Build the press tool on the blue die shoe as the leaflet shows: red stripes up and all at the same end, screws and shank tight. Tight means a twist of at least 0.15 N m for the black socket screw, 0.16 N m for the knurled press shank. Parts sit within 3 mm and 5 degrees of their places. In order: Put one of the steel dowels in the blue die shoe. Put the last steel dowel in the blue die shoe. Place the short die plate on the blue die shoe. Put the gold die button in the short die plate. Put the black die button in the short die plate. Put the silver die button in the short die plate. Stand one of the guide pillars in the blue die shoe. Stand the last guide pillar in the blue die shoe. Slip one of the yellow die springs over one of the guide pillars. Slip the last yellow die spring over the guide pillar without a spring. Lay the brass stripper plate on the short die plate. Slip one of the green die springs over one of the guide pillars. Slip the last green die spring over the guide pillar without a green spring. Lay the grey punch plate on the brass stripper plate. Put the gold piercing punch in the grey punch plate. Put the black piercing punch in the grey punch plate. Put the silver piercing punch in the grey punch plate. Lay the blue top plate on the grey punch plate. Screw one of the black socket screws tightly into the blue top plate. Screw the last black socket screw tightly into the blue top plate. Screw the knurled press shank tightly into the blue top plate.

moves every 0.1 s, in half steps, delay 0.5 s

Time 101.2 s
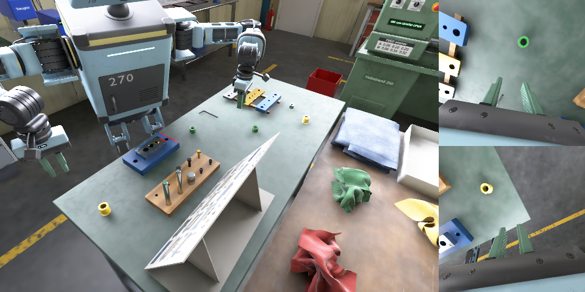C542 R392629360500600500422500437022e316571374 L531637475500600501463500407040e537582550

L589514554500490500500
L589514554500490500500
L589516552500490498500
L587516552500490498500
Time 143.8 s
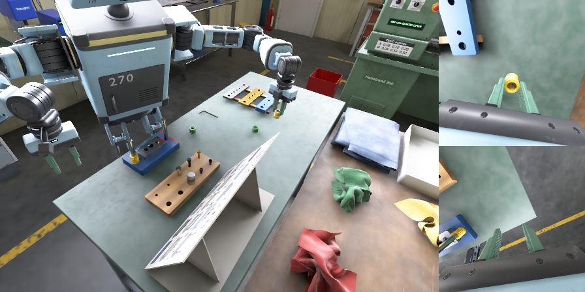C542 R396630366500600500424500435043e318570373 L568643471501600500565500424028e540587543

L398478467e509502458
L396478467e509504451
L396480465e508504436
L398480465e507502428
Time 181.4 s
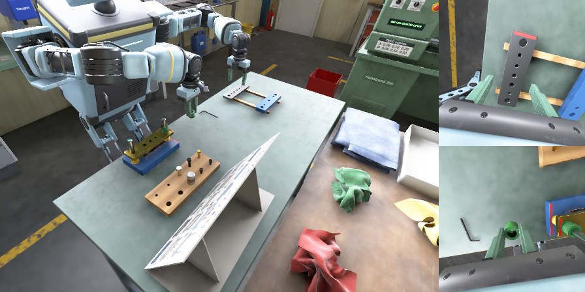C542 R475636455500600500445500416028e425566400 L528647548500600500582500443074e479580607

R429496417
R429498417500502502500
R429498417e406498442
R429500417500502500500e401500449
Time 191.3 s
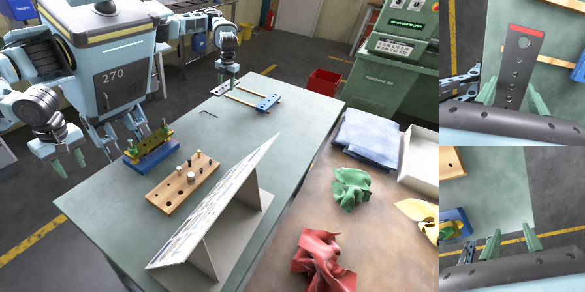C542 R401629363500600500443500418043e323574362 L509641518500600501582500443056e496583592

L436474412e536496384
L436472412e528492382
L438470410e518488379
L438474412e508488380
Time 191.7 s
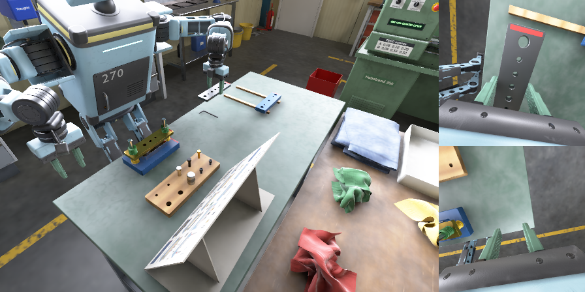C542 R401629363500600500443500418043e323574362 L497637501500600501582500443056e505583578

L440474410e498488380
L440474410e490486381
L438474412e480484384
L438472412e471482390
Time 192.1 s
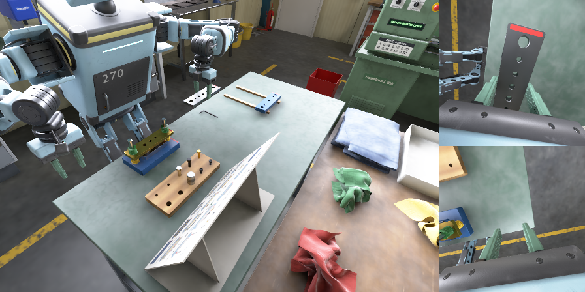C542 R401629363500600500443500418043e323574362 L482632479500600501582500443056e514583546

L438470412e463480395
L438474412e457482399
L440474412e452480407
L440476414e446482412
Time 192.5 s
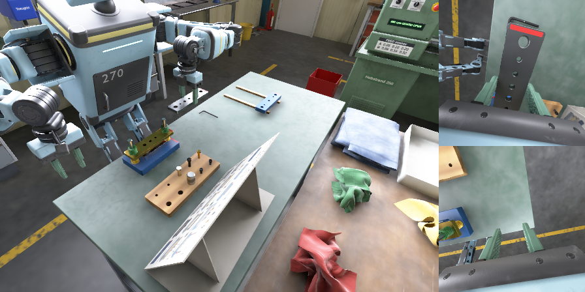C542 R401630362500600500443500418043e323574362 L470628462500600501582500443056e513581526

L442478414e441484420
L445492418e441492428
L453512429e446504440
L471528454e466514466
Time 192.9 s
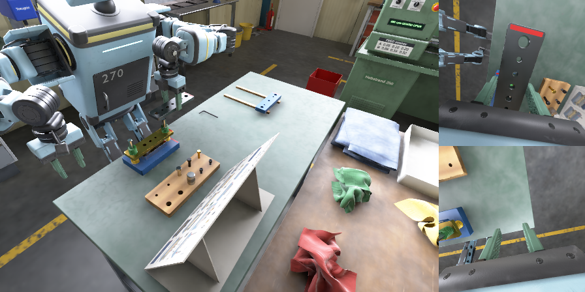C542 R401630362500600500443500418043e323574362 L457623442500600501582500443056e505577502

L489532479e487516487
L500530496e500516500
L502520502e504512502
L502506500e502504502
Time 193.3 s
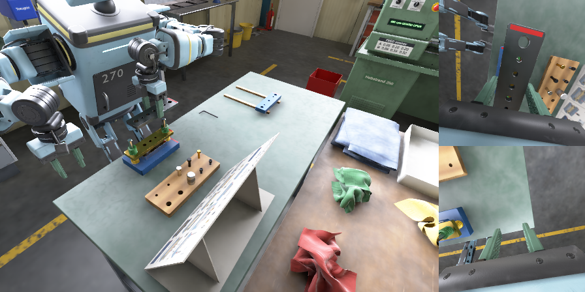C542 R400630362500600500443500418043e323574362 L442621422500600501582500443056e489575480

Le502500502
hold
hold
hold
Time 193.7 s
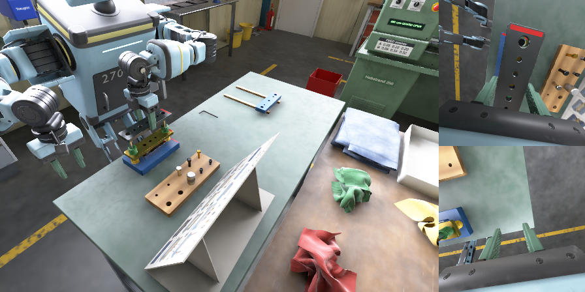C542 R401630362500600500443500418043e323574362 L439628417500600501582500443056e487578478

hold
L498494500500498502500
L498496500
L498500500500500500500
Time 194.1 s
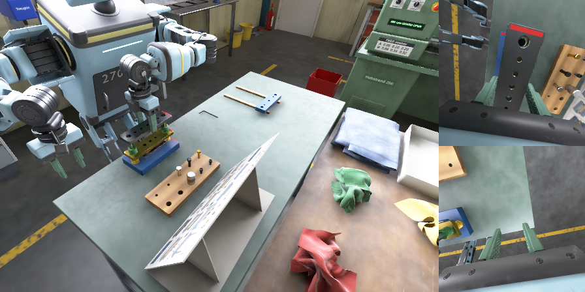C542 R400630362500600500443500418043e323574362 L440630417500600500582500443056e487579478

L500502500
L500502500
L500502502
L500502502
L500502502
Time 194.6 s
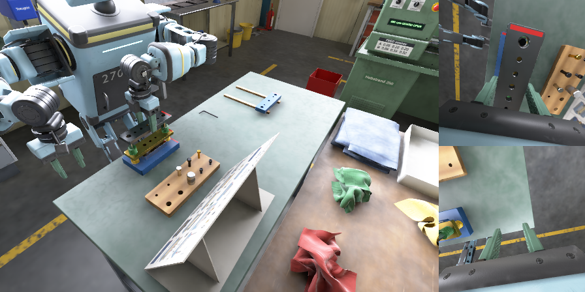C542 R401630362500600500443500418043e323574362 L440630417499600500583501444056e487580478

L498502500
hold
hold
hold
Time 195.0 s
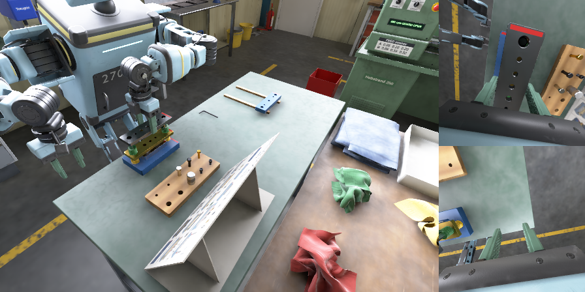C542 R400630362500600500443500418043e323574362 L440632417499600500582501443056e487580478

L500508500
L500520500
L500522500
L500516502
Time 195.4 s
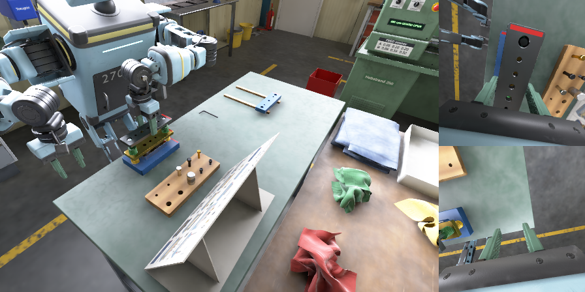C542 R401630362500600500443500418043e323574362 L439633417499600501582501443056e487581478

L500506502
hold
hold
hold
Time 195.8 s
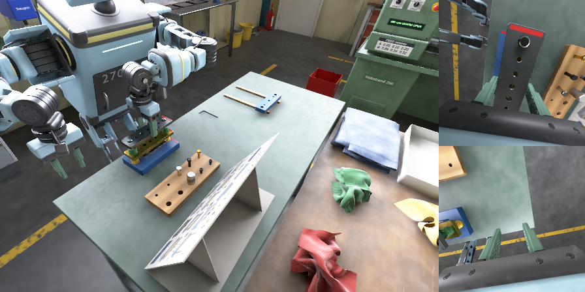C542 R400630362500600500443500418043e323574362 L439636417500600500582501443056e487583478

R500500502500500500487 L500500500500500500514
hold
R500500500
hold
R504500502 L500498500
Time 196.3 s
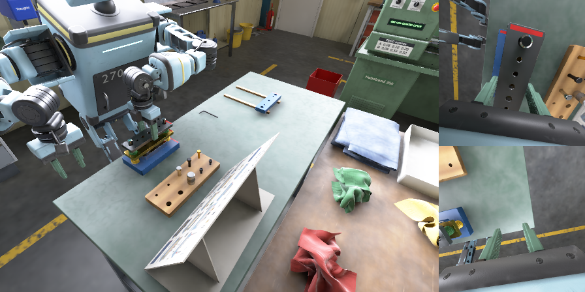C542 R401629362500600500443500418043e323574362 L439639417499600500582501443056e487585478

R523502514 L502480502
R546506525 L506462506e508474507
R570508537 L522460528e526472526
R587508548 L540466555e547480547
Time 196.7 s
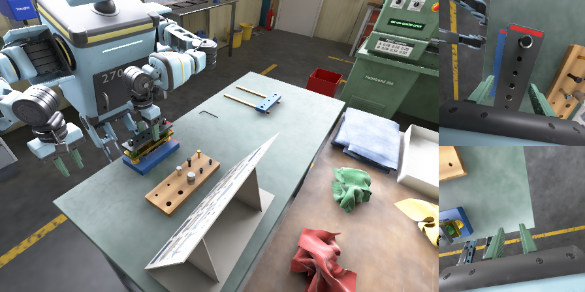C542 R400629363500600500443500418030e323574362 L439639417499600500582501443070e487585478

R595510552e607474485 L555478572e560490568
R597510554e613474493 L563488580
R597510552 L565492582
R595514552 L563496584
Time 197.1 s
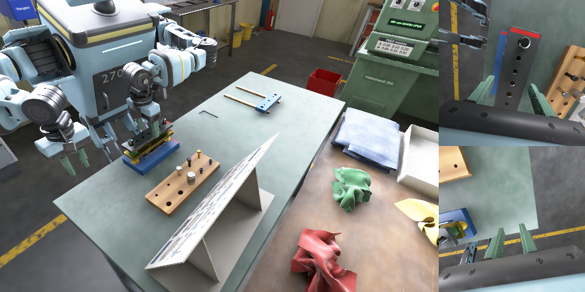C542 R405630365500600500443500418030e328573360 L440635418500600500582500443070e488582479

R595514552 L563494584
R595510552e605494521 L565490582
R595510554 L565492582
R595508552 L565492584e527496606
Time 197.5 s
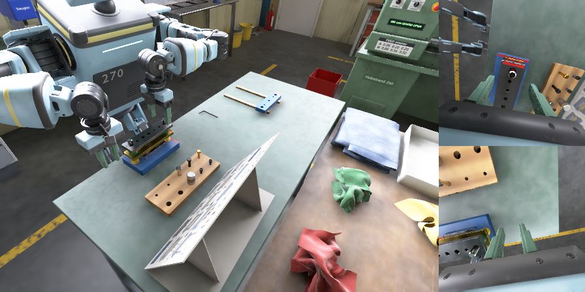C542 R425632376500600500443500418030e351567357 L451629432500600500582500443070e499579493

R597508550 L565490584e519490611
R595510550 L563492584
R595512552 L563492582
R593512550 L563492580
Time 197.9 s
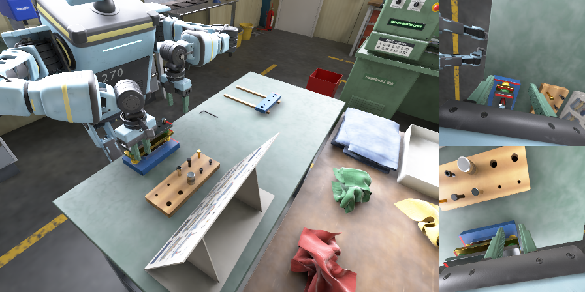C542 R446635388499600500443500418030e375566360 L465628450499600500582500443070e510579513

R581516543 L563494580
R566518534 L557498574
R539524521 L539514551
R516526507 L520528525
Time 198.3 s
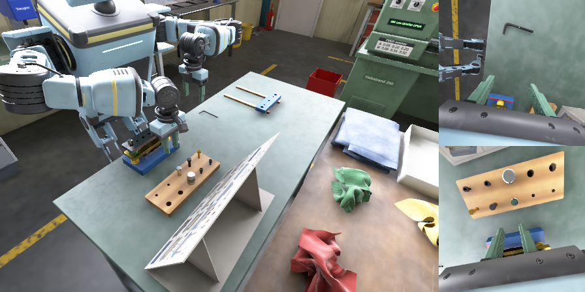C542 R467638399499600501443500418030e397568369 L479626469499600500582501443070e514579538

R504520498 L509522509
hold
L500500500
hold
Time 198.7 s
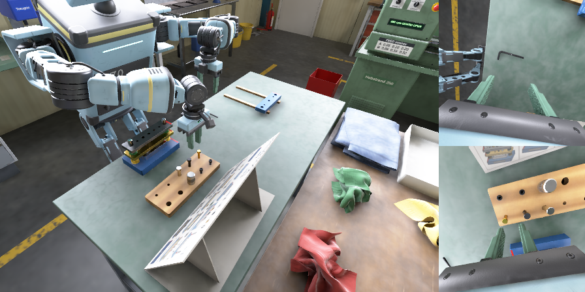C542 R485641409499600501443500418030e413572382 L492625486499600500582501443070e511580560

R500502500
R500514500
R500528502
R500530502
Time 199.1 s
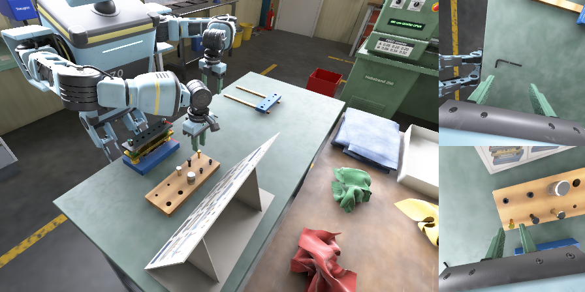C542 R487645410500600500443500418030e415575384 L495629489499600500582501443070e510582565

R500524502
hold
R500504500
hold
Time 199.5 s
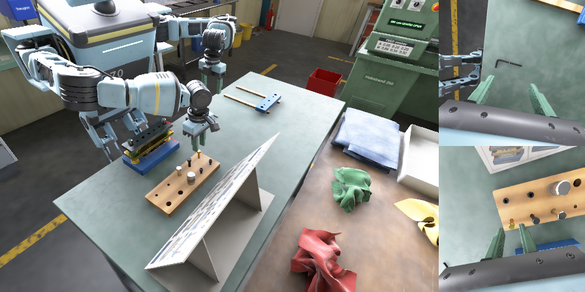C542 R487646410500600500443500418030e416575384 L495629490499600500582501443070e510582565

R500502500
hold
hold
R500498500500500500470
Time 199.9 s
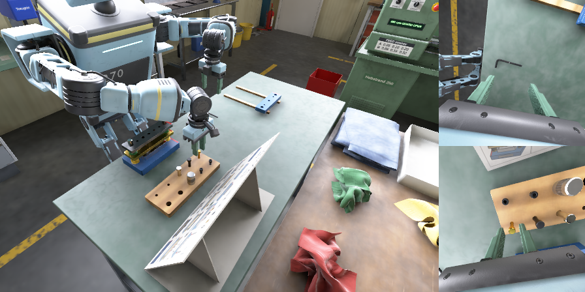C542 R487651410500600500443500418030e416578384 L495629490499600500582501443070e510582565

hold
hold
hold
hold
hold
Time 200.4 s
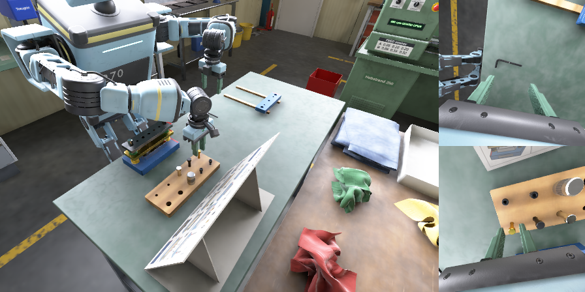C542 R487651410500600500443500418030e416578384 L495629490499600500582501443070e510582565

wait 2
R500482500
R498462502
R492444503
R480434505e481456487
R453432513e468448476
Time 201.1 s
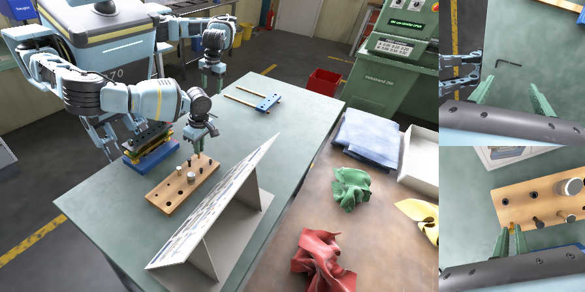C542 R487651410500600500443500418012e416578384 L495629490499600500582501443070e510582565

R428436521e452450465
R412446526e446456462
R408452526 Le500492500
R408454528
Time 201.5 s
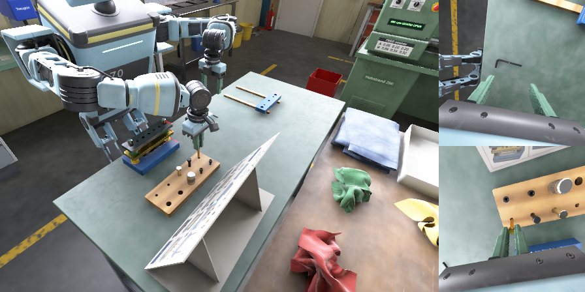C542 R486642411500600500443500418012e414571382 L495629490499600500582501443070e510582565

R408456528
R410462526
R416468525
R441494518
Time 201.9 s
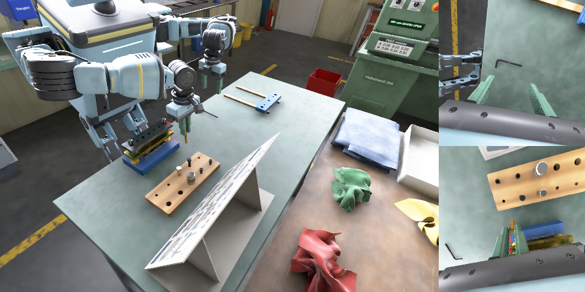C542 R472630415501600500443500418012e406563376 L495629490499600500582501443070e510582565

R467520510
R488530503
R498524500
hold
